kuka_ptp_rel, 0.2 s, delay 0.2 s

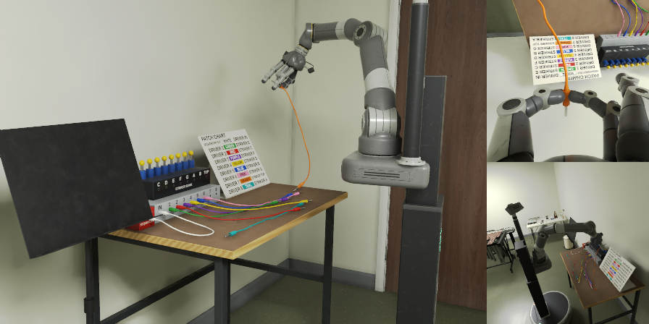R joints 74 32 39 64 -19 85 -147, 578 -449 486, 50 10 -86, 15 97 20, 5, tips 0 -17 157, 30 95 177, 0 10 160, -30 95 177. Torso joints 788. Base. Camera -202 1986 545, 36 -92 -16, -93 -37 1

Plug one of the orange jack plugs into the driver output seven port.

PTP_REL {A1 -1.66, A2 -1.40, A3 0.39, A4 4.69, A5 1.54, A6 -4.09, A7 3.42}
GRIP(0.0)
